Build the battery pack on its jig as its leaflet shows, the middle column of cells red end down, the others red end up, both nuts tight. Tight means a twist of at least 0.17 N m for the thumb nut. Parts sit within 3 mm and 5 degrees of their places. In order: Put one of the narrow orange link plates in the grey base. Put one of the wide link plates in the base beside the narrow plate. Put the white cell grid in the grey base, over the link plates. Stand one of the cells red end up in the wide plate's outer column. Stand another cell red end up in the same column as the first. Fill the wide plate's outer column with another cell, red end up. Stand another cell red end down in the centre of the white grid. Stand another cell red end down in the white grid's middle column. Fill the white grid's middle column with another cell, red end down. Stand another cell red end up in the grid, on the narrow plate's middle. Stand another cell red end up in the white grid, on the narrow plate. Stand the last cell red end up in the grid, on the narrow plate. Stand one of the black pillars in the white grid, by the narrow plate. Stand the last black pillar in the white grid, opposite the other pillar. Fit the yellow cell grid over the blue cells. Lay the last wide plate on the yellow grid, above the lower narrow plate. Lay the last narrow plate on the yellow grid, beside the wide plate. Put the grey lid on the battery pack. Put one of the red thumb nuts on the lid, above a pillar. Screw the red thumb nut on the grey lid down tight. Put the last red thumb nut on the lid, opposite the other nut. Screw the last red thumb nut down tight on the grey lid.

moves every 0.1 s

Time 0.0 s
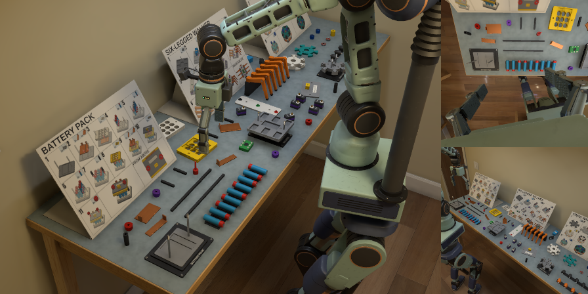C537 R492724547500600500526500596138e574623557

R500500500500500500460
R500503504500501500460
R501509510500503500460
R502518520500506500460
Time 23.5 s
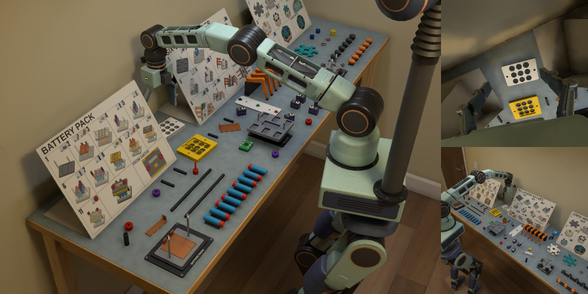C537 R445772648500600499563500578121e517683601

hold
hold
hold
R501505500
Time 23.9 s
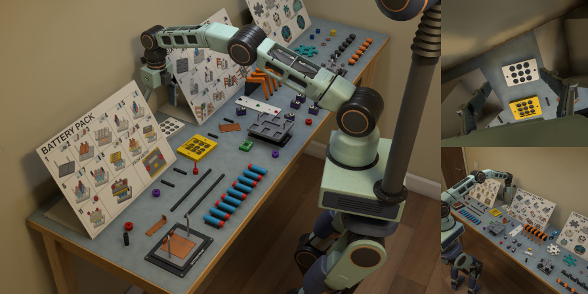C537 R445772648500600499563501578121e517683600

R502510501
R502517502
R502522503
R503523505
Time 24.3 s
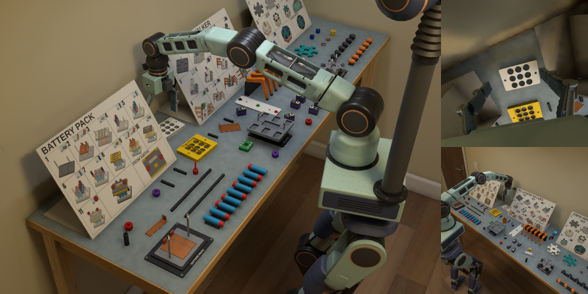C537 R446780648500600499563501578121e516685601

R504518506
R503513506
R503512504
R501511503
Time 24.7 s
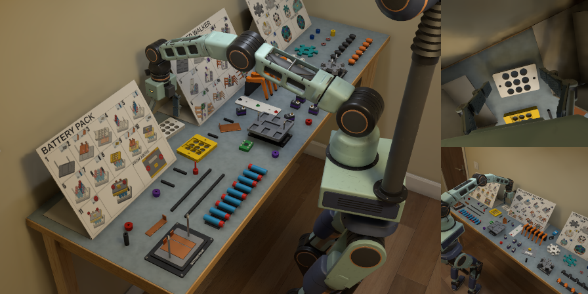C537 R448786651500600499563501578121e516689603

R500510502
R500508501
R500506500
R500503500
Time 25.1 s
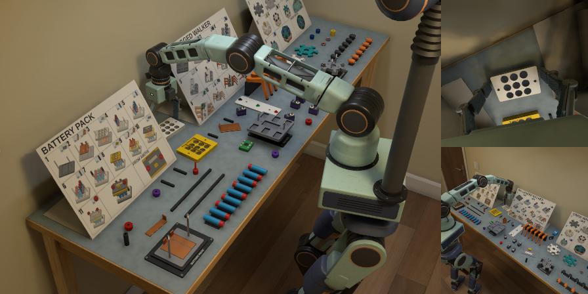C537 R448790651500600499563501578121e516691603

hold
hold
R500499500500500500460
R500500500500500500460
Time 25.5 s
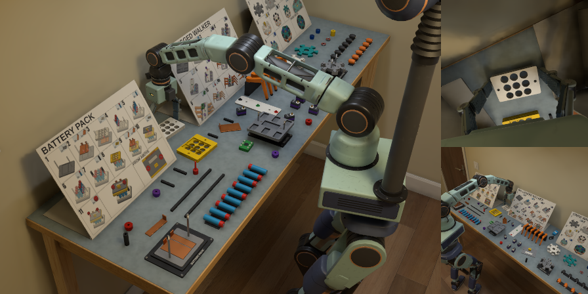C537 R448790651500600499563501578115e516691603

R500500500500500500460
R500500500500500500460
R500500500500500500490
R500500500500500500490
R500500500500500500490
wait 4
R500496498
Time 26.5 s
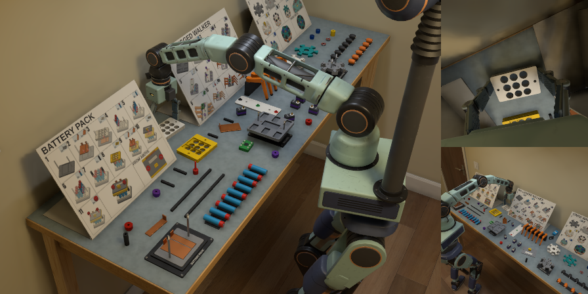C537 R448790651500600499563501578109e516691603

R500491496
R501480490
R505471483
R516466477
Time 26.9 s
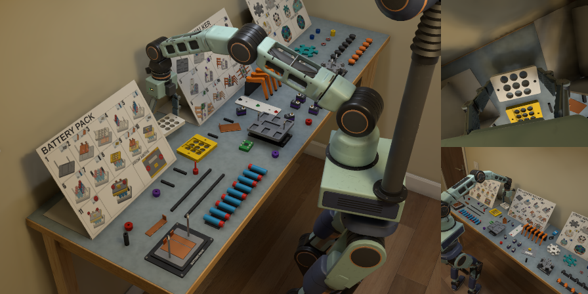C537 R449780646499600500563501578109e517682600

R529467475e515444475
R534469475e520446475
R535468473
R528469471
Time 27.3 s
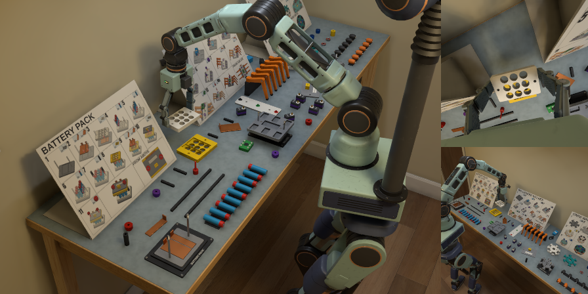C537 R463766634499600500563501578109e526657589

R519470467
R510476459500499499500
R503484452500498499500
R499492447499498499500
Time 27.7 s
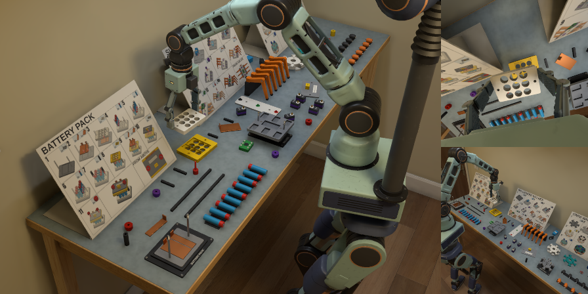C537 R467757616499600500562500579109e534645578

R498497445499498499500
R499499444499498499500
R500499444500498499500
R499500444500498500500
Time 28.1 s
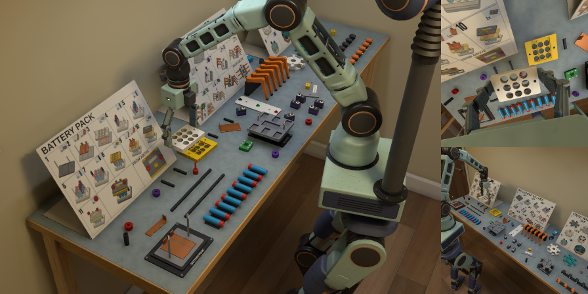C537 R467757591500600500559500581109e537640567

R499500445499498500500
R499500444499498500500
R499500444499498499500
R499500444499498500500
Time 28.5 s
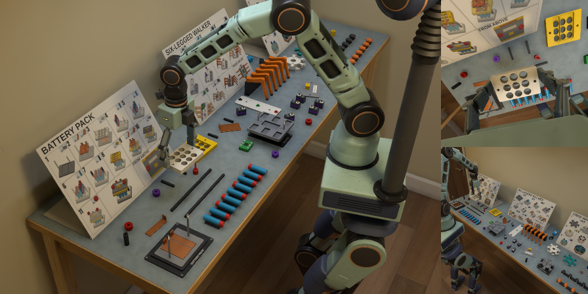C537 R467757567500600500557500582109e539638558

R499500445499498500500
R500500444500498500500
R500500443500498500500
R499500444500498500500
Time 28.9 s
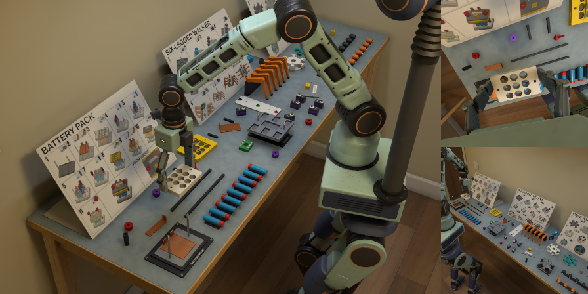C537 R467757542500600500554500584109e540638549

R499499445499498500500
R499500445499498500500
R500502446499498500500
R500507455
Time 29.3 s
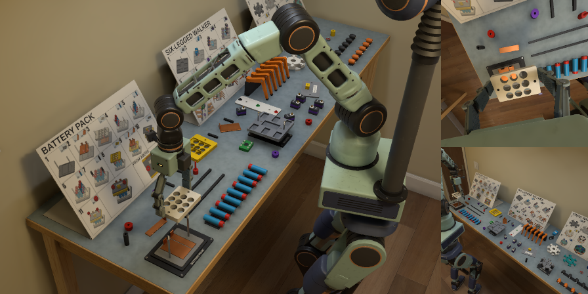C537 R467758519500600500552500585109e539641539

R499512465499499500500
R499512480
R500511491
R500506497
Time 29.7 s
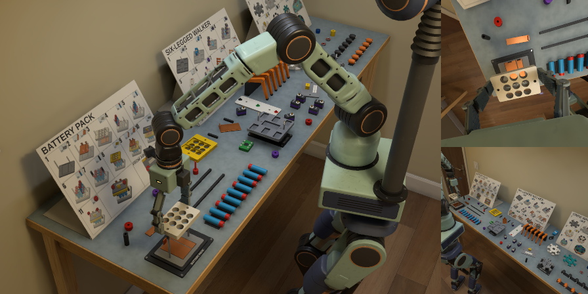C537 R467763511501600499552501586109e537644534

hold
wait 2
R500501501
R500503501501500500500
R500505500
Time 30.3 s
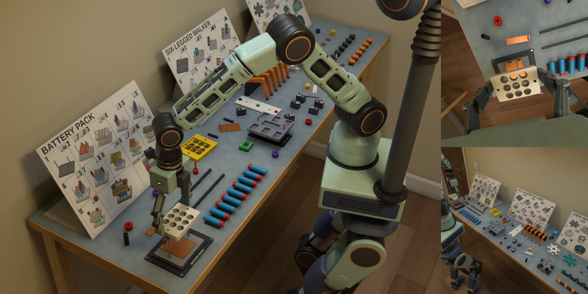C537 R467764511500600499552500586109e536645534

R500506499
R500505500
R500504500
hold
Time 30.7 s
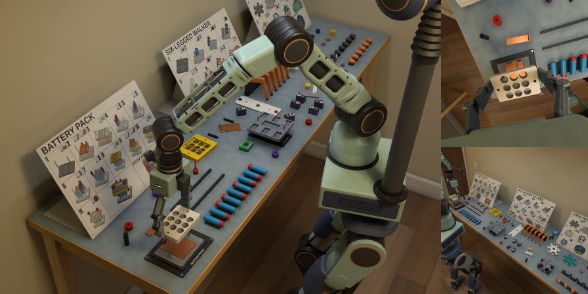C537 R466766511500600500552500586109e535646534

hold
hold
R500504500
R500511500
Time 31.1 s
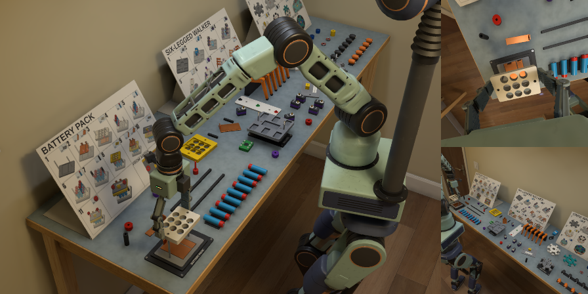C537 R466767511500600500552500586109e535646533

R500522500
R500530500
R500532500
R500529500
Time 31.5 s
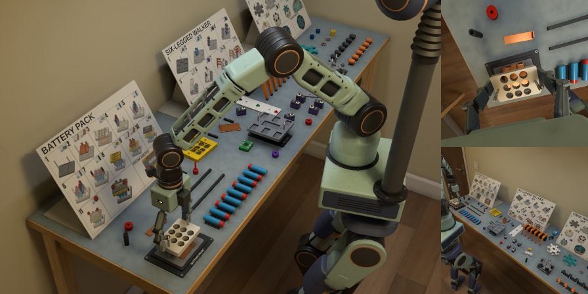C537 R467780511501600500552500586109e530651531

R500523500
R500516501
R500509501
R500505500
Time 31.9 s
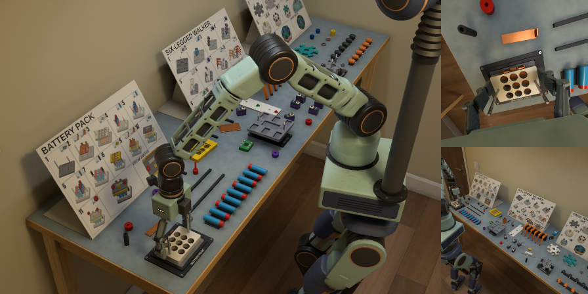C537 R467786511500600500552500586109e527655530

hold
hold
R500501500500500500511
hold
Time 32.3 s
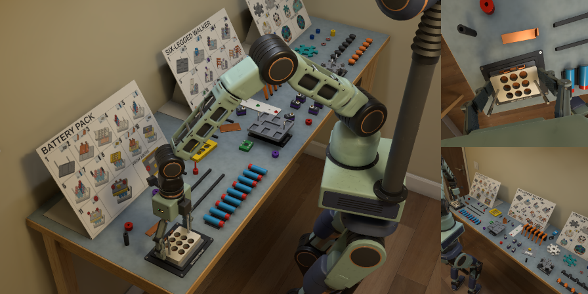C537 R467787511500600500552500586117e527656530

hold
hold
R500494500
R500483500
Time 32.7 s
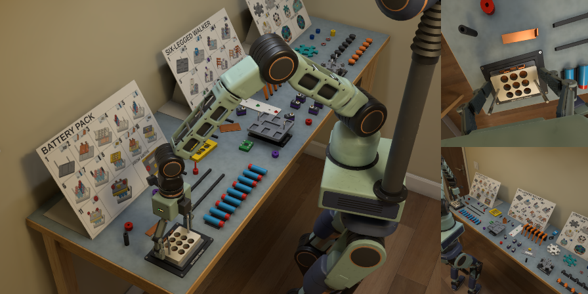C537 R467785511500600500552500586120e527655530

R500469500
R500456500
R500450502
R501453505499500498500
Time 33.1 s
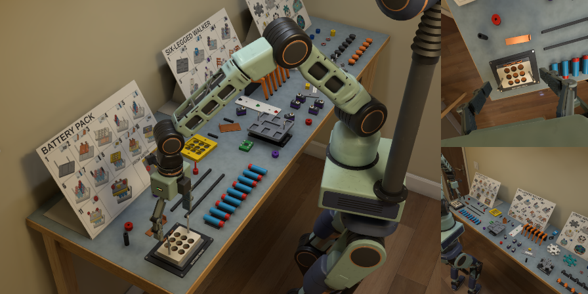C537 R467766511500600499552501586120e534647533

R503468513497500494500
R505487524494500490500
R507503535492500487500
R509514542491500484500
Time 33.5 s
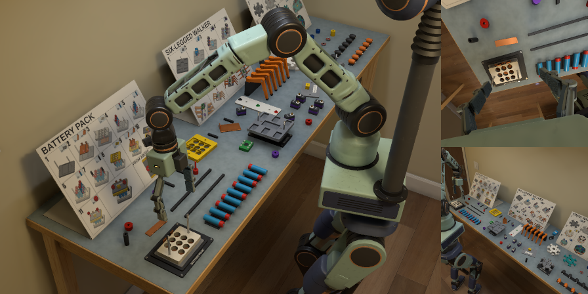C537 R469761523515598490552501586120e533645543

R509519544490500483500
R509520544490500483500
R509518539492500485500
R506513529494500489500
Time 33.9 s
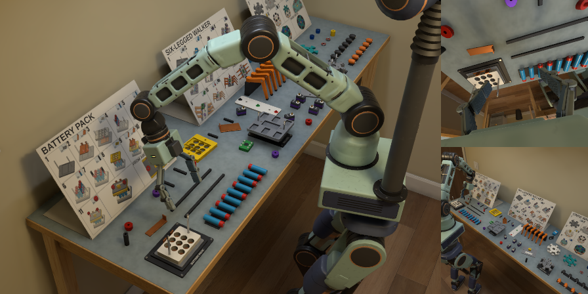C537 R473769541538590477552500586120e521656556

R504508517496500493500
R502504507
hold
hold
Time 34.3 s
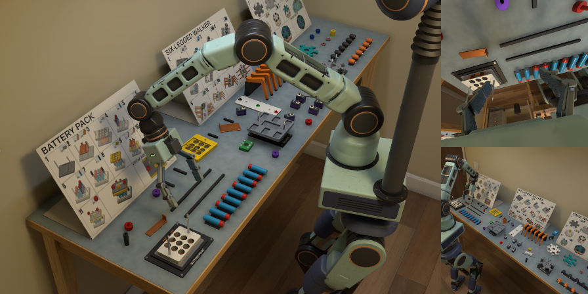C537 R473771544541588475552500586120e518660560

hold
B496498500
B486491500
R501499500 B472483500
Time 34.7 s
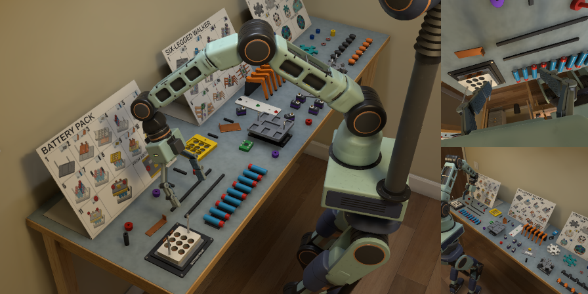C537 R477771545541588476551500586120e520660561

B462477500
B460475500
B467479499
B479487499
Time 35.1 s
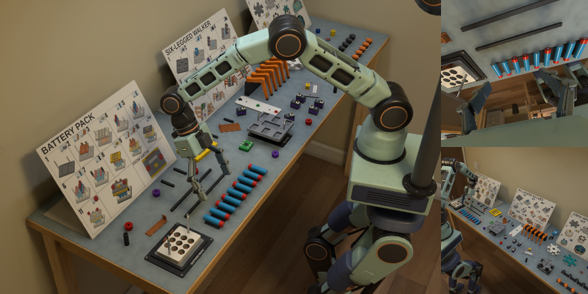C537 R496770551541588475552500586120e538660566

hold
hold
hold
hold
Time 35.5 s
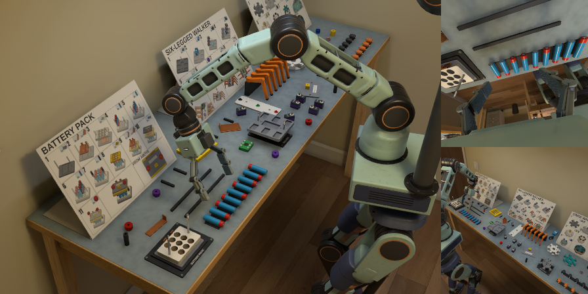C537 R496770551541588475552500586120e540660566

hold
hold
R501502506499500498460
R503505512497500495460
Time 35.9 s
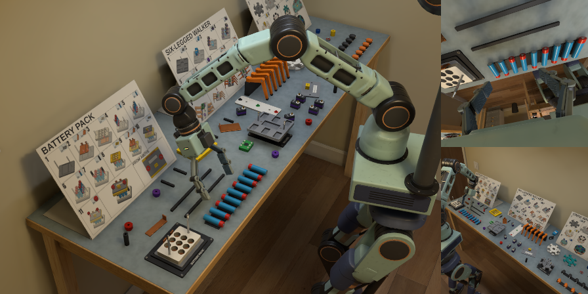C537 R496771552543587475552500586114e540660567

R504511519495500492460
R505516522494500491460
R504515518495500493460
R503511511497500496460
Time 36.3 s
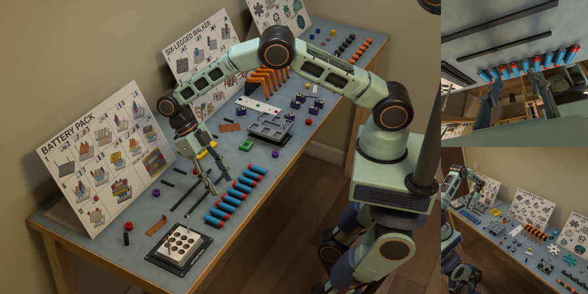C537 R498777560552579468552501586060e534671574

R502505504499500498460
R500502502500500499469
hold
R500500500
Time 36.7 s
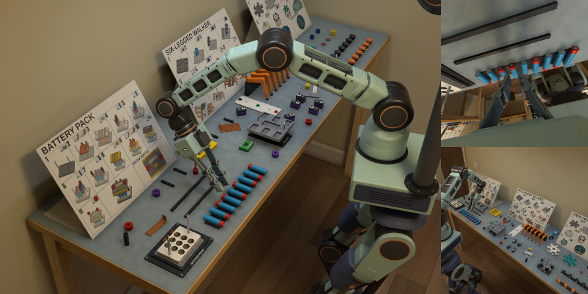C537 R498778561553578468552500586021e533673575

R500501500
R500506500
R500512500
R500518500
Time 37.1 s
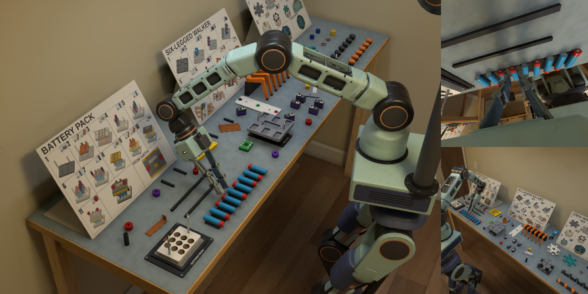C537 R498781561553578468552500586021e532675575

R499522500
R499518500
R500511500
R500504500501500501500
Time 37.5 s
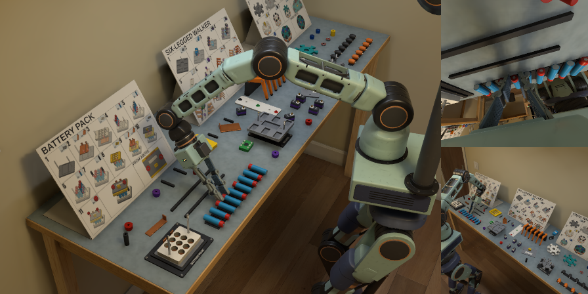C537 R498788561553578468552500586021e530680576

hold
hold
R500500500500500500479
hold
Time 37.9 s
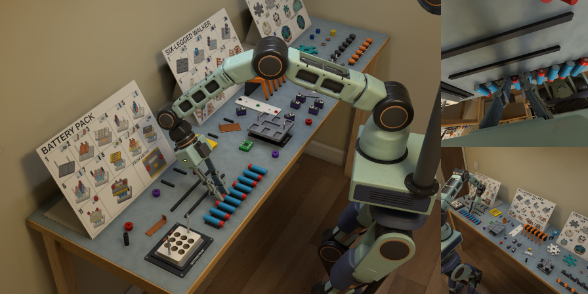C537 R498788561553579468552500586019e531679575

hold
hold
hold
hold
R500493500
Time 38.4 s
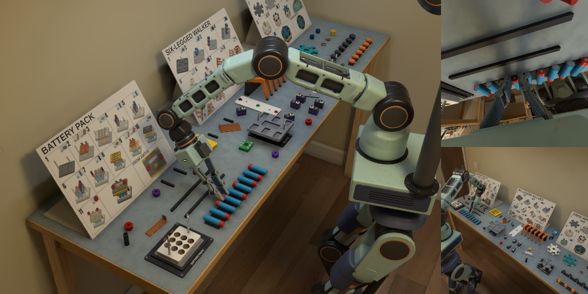C537 R498788561553579468552500586017e531679575

R500483500
R500470498500499501500
R498462496500499503500
R496464491501497507500
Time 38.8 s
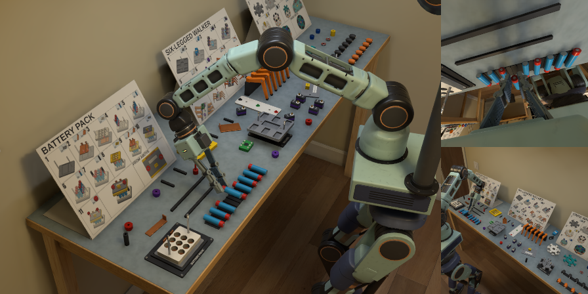C537 R498777560551580469551501586017e534671574

R493471486501495511500
R491479482502494514500
R489484479503494516500
R489486478503493517500
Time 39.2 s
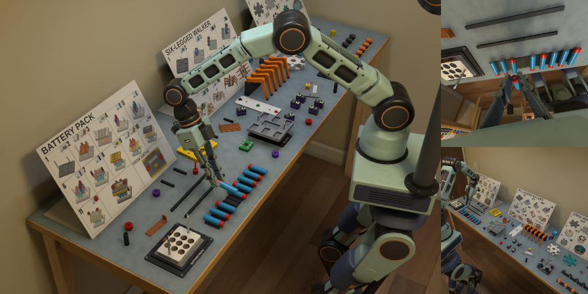C537 R494767553536590475543508590017e543656569

R489486478502493518500
R489486479502493518500
R489485479503493518500
R489485477503493518500
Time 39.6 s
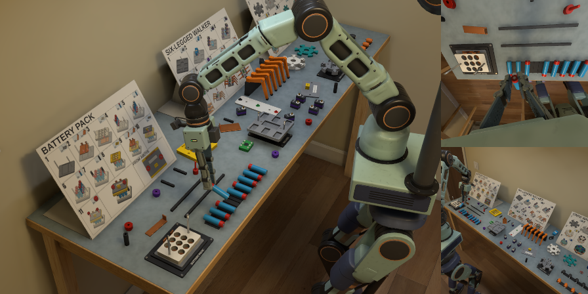C537 R489761544513597482530514594017e554644563

R489486478502493518500
R489486479502493518500
R489486479503494517500
R489485477503494518500
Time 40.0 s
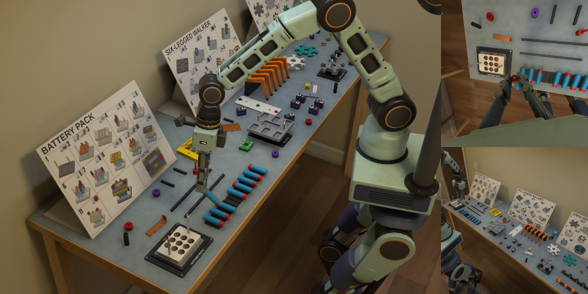C537 R484755534488598485516516597017e564636559

R489485477502493518500
R489485478502493518500
R489487479503493518500
R489489478503493518500
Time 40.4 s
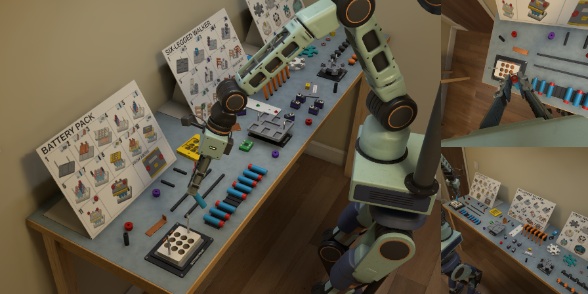C537 R480748524463592486501515599017e573632555

R489491478503493518500
R489493478503493517500
R489495478503494517500
R490497478502494518500
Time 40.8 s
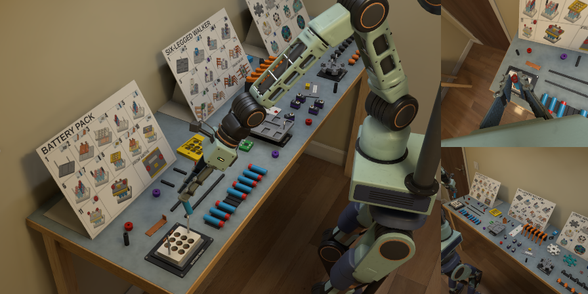C537 R475745515441580485487509599017e578631545

R490498478502493518500
R491502481503494516500
R492510485502496513500
R495522490501497509500
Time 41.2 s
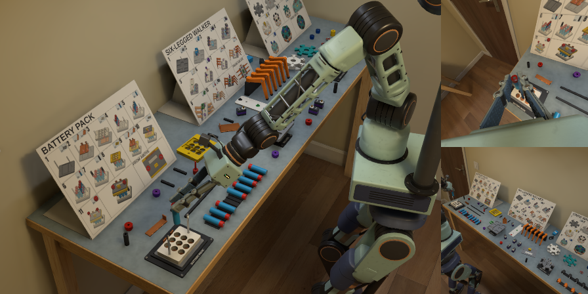C537 R471747506426565481477502597017e582637527

R497533496501498505500
R498539499
R500540500
R501531500
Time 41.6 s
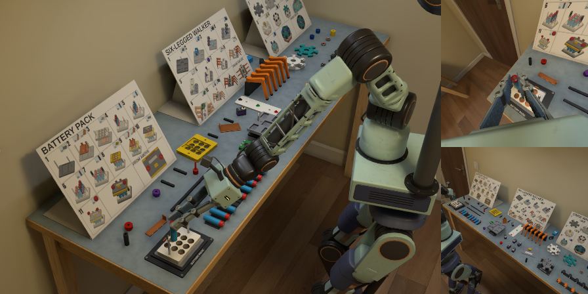C537 R470762505423561480475500597017e574647516

R500519500
R500508500
hold
R501500500
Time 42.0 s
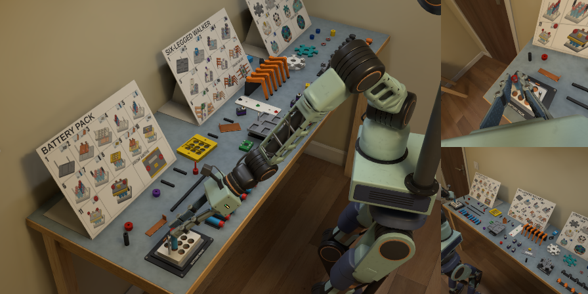C537 R470768505424561480475500597017e572651514

hold
hold
R500501500
R500502500500500501500
R499505499
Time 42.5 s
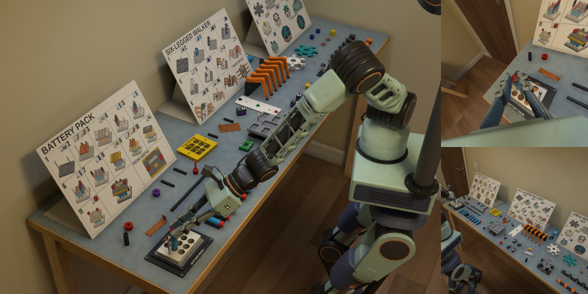C537 R470768505423561480475500597017e572651514

R500507500
R500508500
R500508500
R500507500
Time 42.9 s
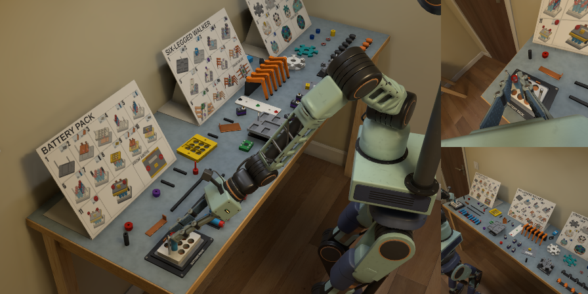C537 R470772505423561480475500597017e570654512

R500506500
hold
hold
R500500500500500500510
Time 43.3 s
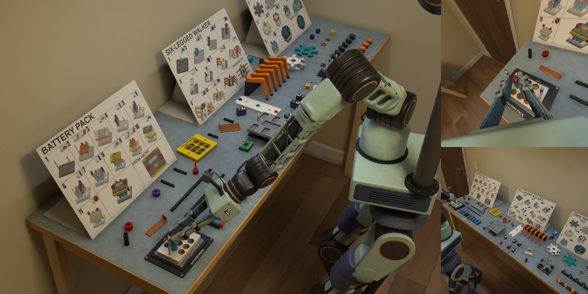C537 R470773505423561480475500597017e569655511

R500500500500500500504
hold
hold
R500499501
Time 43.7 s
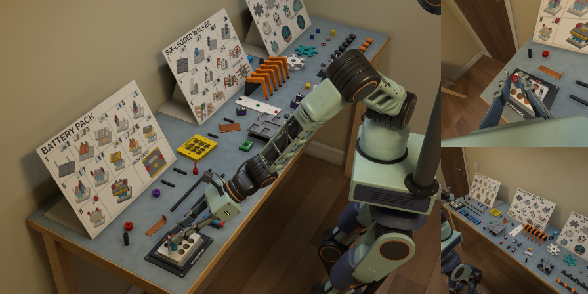C537 R470773505423561480475500597021e569655511

R500491500
R500481500
R501468501
R501460502500501498500
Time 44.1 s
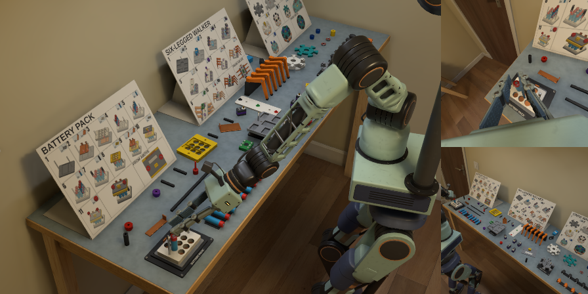C537 R470762505423561481476500597021e573649515

R503465505499502494500
R505477510499504490500
R506492515498505486500
R508501518497506484500
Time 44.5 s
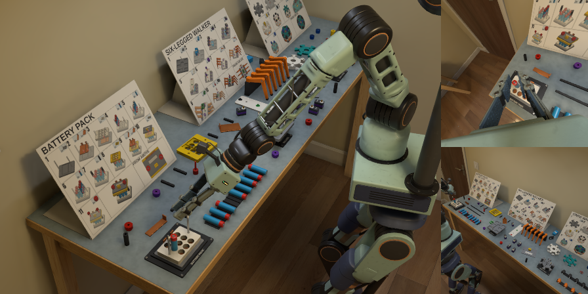C537 R473755510433572484482506598021e577638529

R508505521497507482500
R509506520498507482500
R509506520497507482500
R509506519497507482500
